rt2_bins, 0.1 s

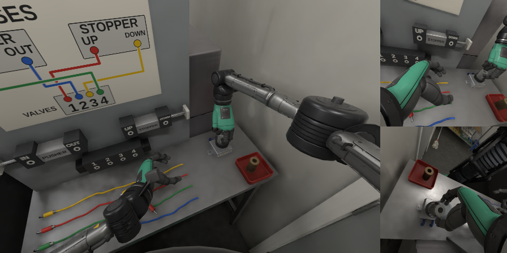R 531 -150 118, 24 2 -97, -97 -9 -24, 46, tips 16 17 124, 24 78 126, 7 76 125, -10 43 56, -22 42 51. L 356 47 151, 40 -65 -65, -85 -52 -1, 62, tips 15 -8 124, 24 -85 125, 6 -85 126, -10 -40 66, -22 -39 60. Base. Head -2 47. Camera 80 -3 640, 68 -2 -73, -3 -100 0

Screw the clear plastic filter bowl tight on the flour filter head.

0 128 128 128 128 128 106 173 128 128 128 128 128 128 128 128 128 128 128 128 128 128 128 128 128 128 128 128 128 89 128 128 128 128 128 128 128 128 128 128 128 128 128 128 128 128 128 128 128 128
